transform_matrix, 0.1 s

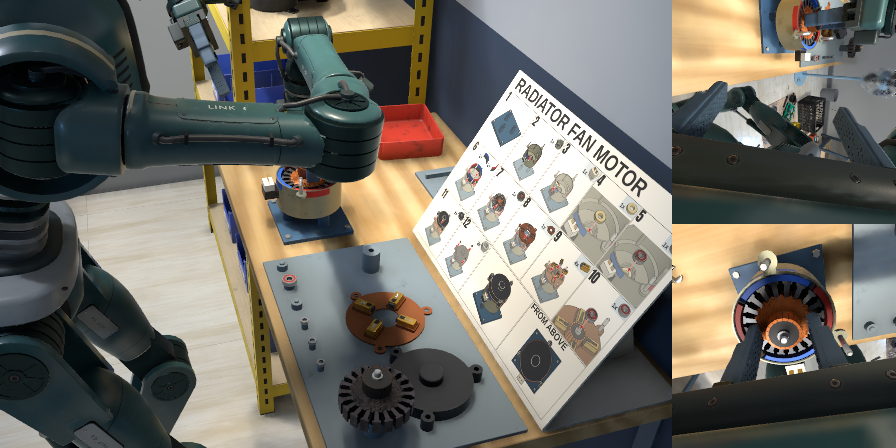R 395 31 102, 0 -1 -100, -1 -100 1, 46. L 289 247 178, 19 -79 -59, -24 -62 75, 110. Base. Camera 139 -965 711, 24 78 -57, 96 -29 1
right matrix: 1.000 -0.010 -0.001 0.395 -0.010 -1.000 -0.006 0.031 -0.001 0.006 -1.000 0.102; gripper: 0.046
left matrix: 0.954 -0.236 0.188 0.289 0.002 -0.618 -0.786 0.247 0.301 0.750 -0.589 0.178; gripper: 0.110
base: 0.000 0.000 0.000

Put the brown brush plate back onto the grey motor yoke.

right matrix: 1.000 -0.018 -0.002 0.396 -0.018 -1.000 -0.002 0.028 -0.002 0.002 -1.000 0.126
left matrix: 0.954 -0.235 0.188 0.289 0.002 -0.618 -0.786 0.247 0.301 0.750 -0.589 0.178
